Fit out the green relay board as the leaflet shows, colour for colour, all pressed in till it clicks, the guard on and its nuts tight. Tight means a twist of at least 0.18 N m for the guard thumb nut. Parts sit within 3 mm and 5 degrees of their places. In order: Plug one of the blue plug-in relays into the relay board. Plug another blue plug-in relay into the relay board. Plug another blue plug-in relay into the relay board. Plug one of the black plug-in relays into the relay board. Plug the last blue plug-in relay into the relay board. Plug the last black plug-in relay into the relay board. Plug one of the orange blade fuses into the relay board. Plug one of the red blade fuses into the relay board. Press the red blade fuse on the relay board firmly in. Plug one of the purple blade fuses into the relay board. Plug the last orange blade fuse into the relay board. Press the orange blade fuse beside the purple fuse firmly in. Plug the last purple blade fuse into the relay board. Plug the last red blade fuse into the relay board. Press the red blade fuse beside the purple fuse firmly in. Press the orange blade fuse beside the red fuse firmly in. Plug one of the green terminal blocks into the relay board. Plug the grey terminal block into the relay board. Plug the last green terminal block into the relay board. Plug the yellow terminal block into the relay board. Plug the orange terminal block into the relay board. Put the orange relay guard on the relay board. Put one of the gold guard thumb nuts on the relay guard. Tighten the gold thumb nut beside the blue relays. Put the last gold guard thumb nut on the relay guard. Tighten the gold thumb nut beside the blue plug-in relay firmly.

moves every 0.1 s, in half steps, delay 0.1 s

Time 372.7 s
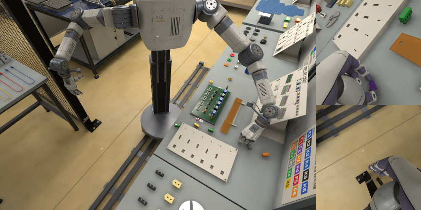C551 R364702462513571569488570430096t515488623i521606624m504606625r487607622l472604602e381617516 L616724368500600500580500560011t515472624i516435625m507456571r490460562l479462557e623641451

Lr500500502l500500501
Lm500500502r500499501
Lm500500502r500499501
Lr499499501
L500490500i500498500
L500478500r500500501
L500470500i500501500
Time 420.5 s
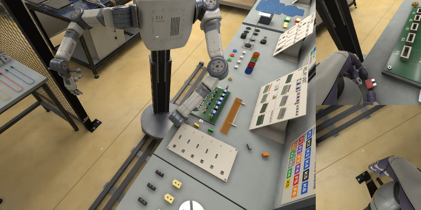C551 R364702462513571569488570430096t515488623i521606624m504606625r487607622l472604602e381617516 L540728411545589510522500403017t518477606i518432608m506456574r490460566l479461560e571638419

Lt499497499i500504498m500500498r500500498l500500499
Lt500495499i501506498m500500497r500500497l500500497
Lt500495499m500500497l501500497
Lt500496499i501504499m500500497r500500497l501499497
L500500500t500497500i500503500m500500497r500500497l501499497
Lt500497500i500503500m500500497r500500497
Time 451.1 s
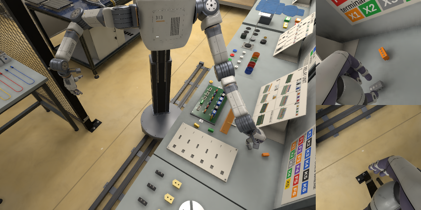C551 R364702462513571569488570430096t515488623i521606624m504606625r487607622l472604602e381617516 L622716356500600500400500493012t515472624i515434626m506457574r490460566l479461559e588656437

L500504500t500503500i499498500
L503510501
L502520499i500498500
L500528500
L500526500
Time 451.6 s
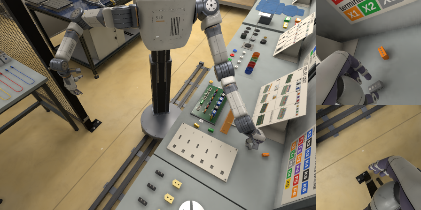C551 R364702462513571569488570430096t515488623i521606624m504606625r487607622l472604602e381617516 L622717356500600500400500493015t515475624i515432626m506457574r490460566l479461559e588656437

L500518500
hold
hold
hold
Lt501495500i500505500
hold
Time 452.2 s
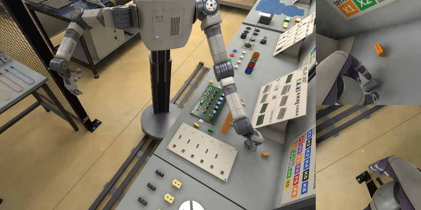C551 R364702462513571569488570430096t515488623i521606624m504606625r487607622l472604602e381617516 L622721356500600500400500493016t515475624i515432626m506457574r490460566l479461559e587655436

Lt500495500i500506500
Lt500496500i500506500
Lt500496500i501506500
Lt500496500i501506500
Lt500498500i500503500
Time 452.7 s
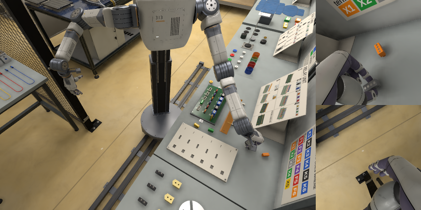C551 R364702462513571569488570430096t515488623i521606624m504606625r487607622l472604602e381617516 L622721356500600500400500493005t515468624i516440626m506457574r490460566l479461559e587655436

Lt500495499i500506498m500500499
Lt501490497i502511496m500500497r500500497l500499498
Lt502485495i503515494l501500497
Lm500500497r500500497l501500497
L500494500t501485495i502515494m500500497r500500497l501500498
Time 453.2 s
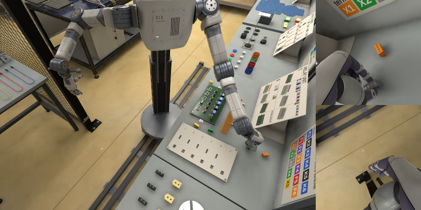C551 R364702461513571569488570430096t515488623i521606624m504606625r487607622l472604602e381617516 L622721356500600500400500493002t515467624i517443626m506456572r490460563l479461557e587655436

L500486500m500500497r500500497l500500498
L501472502m500500497r500500497l500500498
L501464502
L500466500m500500497r500499497l500499498
L500478500
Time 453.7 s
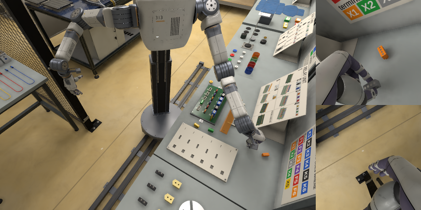C551 R364702461513571569488570430096t515488623i521606624m504606625r487607622l472604602e381617516 L622717356500600500400500493002t515466624i516443626m506456568r490460559l479461554e588656437

L500490500m500500497l500499498
Lm500500497r499499499
hold
hold
L496492505t502485496m500499499r500499499l500499499
